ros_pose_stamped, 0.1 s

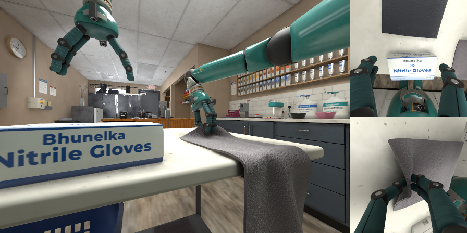R 531 -281 885, -40 -4 -91, -91 -11 41, 1, tips 0 -10 147, 12 6 147, -12 9 147. L 504 53 1039, 0 0 -100, 0 -100 0, 126, tips 0 75 145, 12 -74 147, -12 -74 147. Head -20 0. Camera 174 -30 928, 94 -33 0, -33 -94 0
right_pose: {position: {x: 0.5308, y: -0.2809, z: 0.8846}, orientation: {x: 0.733, y: -0.647, z: -0.140, w: 0.154}}
right_gripper: {position: 0.0007}
right_thumb: {thumb_x: 0.0000, thumb_y: -0.0104, thumb_z: 0.1466}
right_index: {index_x: 0.0115, index_y: 0.0057, index_z: 0.1473}
right_middle: {middle_x: -0.0115, middle_y: 0.0091, middle_z: 0.1474}
left_pose: {position: {x: 0.5039, y: 0.0526, z: 1.0392}, orientation: {x: -1.000, y: 0.000, z: 0.001, w: 0.002}}
left_gripper: {position: 0.1261}
left_thumb: {thumb_x: 0.0000, thumb_y: 0.0751, thumb_z: 0.1454}
left_index: {index_x: 0.0115, index_y: -0.0740, index_z: 0.1466}
left_middle: {middle_x: -0.0115, middle_y: -0.0740, middle_z: 0.1466}
head: {pan: -0.341, tilt: -0.004}

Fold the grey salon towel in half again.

right_pose: {position: {x: 0.5308, y: -0.2808, z: 0.8840}, orientation: {x: 0.733, y: -0.647, z: -0.140, w: 0.154}}
right_gripper: {position: 0.0000}
right_thumb: {thumb_x: 0.0000, thumb_y: 0.0059, thumb_z: 0.1388}
right_index: {index_x: 0.0115, index_y: -0.0070, index_z: 0.1416}
right_middle: {middle_x: -0.0115, middle_y: -0.0031, middle_z: 0.1416}
left_pose: {position: {x: 0.5040, y: 0.0527, z: 1.0388}, orientation: {x: -1.000, y: 0.000, z: 0.002, w: 0.002}}
